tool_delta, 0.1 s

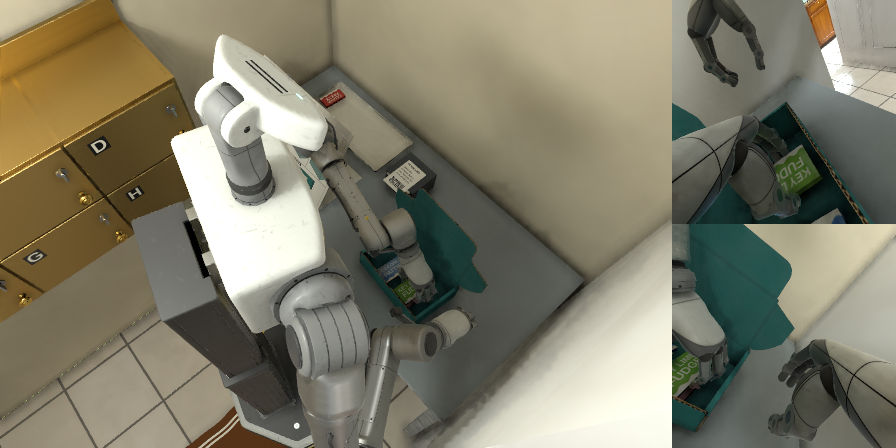R 257 1197 330, 12 99 7, 86 -14 49, 47, tips 13 19 134, 24 83 135, 6 83 135, -11 83 131. L 190 1313 477, 0 100 0, -59 0 81, 51, tips 13 -16 134, 25 -82 136, 7 -82 135, -11 -82 131. Base. Camera 2146, -2 89 46, 100 2 0

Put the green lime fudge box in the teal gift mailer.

R500500500500500500499t500499500i500500500r500500500 L500500501500500500502t500501500i500499500m500499500r500499500 B500500500
